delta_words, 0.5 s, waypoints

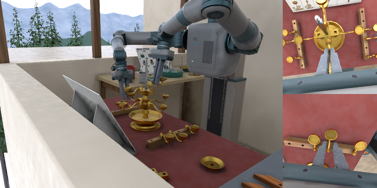R -87 383 1299, 15 97 -20, 81 -1 58, 22. L 76 240 1105, -19 97 -14, -58 1 82, 6. Base. Camera 463, 0 26 96, 100 -1 0

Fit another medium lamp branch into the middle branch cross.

R right 1 up 1 near 2 L right 1 near 2 close 6 B500500500
